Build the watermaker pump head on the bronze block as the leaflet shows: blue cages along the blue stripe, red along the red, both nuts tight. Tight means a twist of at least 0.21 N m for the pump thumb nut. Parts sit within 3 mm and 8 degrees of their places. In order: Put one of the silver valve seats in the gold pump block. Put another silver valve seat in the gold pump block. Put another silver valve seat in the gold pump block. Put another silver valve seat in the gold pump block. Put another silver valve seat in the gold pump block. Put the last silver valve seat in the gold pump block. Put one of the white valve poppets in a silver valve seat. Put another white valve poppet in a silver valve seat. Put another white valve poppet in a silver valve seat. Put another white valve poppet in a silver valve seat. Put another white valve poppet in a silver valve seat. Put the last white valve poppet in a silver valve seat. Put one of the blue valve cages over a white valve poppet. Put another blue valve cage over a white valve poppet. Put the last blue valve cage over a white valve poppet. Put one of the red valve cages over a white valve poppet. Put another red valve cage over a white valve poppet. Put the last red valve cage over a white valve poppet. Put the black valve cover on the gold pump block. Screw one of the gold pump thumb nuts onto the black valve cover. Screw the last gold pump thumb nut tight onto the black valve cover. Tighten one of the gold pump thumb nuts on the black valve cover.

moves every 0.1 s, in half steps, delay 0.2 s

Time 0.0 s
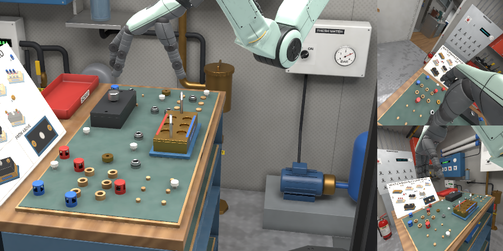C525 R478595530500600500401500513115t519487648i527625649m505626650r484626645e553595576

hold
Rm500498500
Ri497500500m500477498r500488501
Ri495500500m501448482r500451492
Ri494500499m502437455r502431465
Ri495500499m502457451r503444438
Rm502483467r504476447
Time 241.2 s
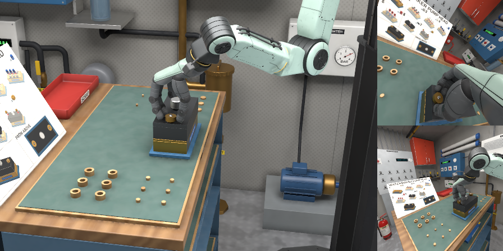C525 R488642578498600501420498560040t516526648i531585650m508585650r486550572e580613612

R498464499500504500500r500498504
R482444492t501500500r500499502
R465432485
R458440481r500500501
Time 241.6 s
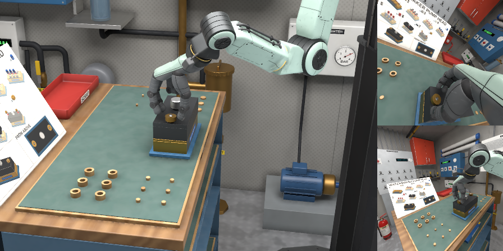C525 R487636577498600501421498562050t519521648i531590650m508591650r486549579e576612610

R461458483
R478478490
hold
hold
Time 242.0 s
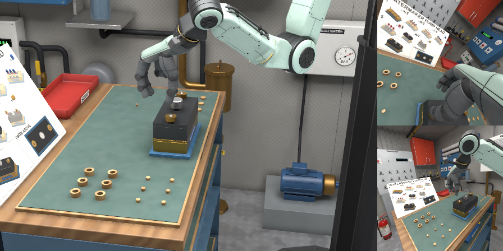C525 R479625574499600501421498562050t519521649i531590650m508591650r486548580e567608603

R500500500
hold
hold
hold
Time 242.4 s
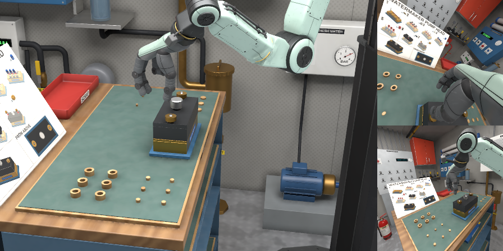C525 R479624574498600501421498562050t519521649i531590650m508591650r486548580e567608603

hold
hold
hold
hold
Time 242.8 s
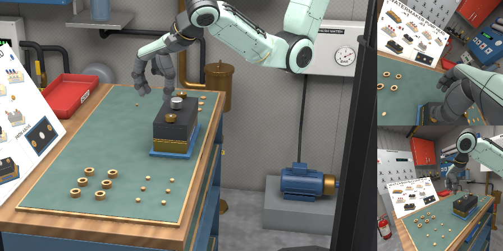C525 R479624574498600501421498562050t519521649i531590650m508591650r486548580e567608603

hold
hold
hold
hold
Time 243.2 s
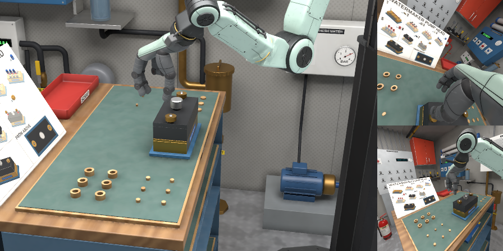C525 R479624574498600501421498562050t519521649i531590650m508591650r486548580e567608603

hold
hold
hold
hold
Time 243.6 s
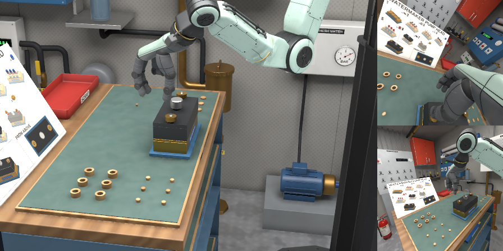C525 R479624574498600501421498562050t519521649i531590650m508591650r486548580e567608603

done
